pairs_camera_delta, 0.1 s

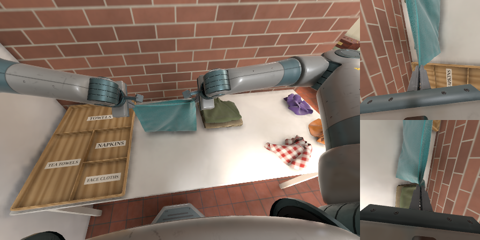R 87 -102 651, -9 3 100, -10 -100 2, 3. L -235 -71 627, -7 3 100, 10 99 -2, 3. Base. Head -7 51. Camera 1571, 0 -63 -78

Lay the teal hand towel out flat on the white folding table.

R: position x=+9 y=+73 z=+11 rotation rx=-4.6 ry=+0.8 rz=-0.6 grip=-1 | L: position x=+5 y=+75 z=+12 rotation rx=-5.0 ry=-0.3 rz=-0.4 grip=-2 | base forward=+0 left=+0 turn_left=+0.0
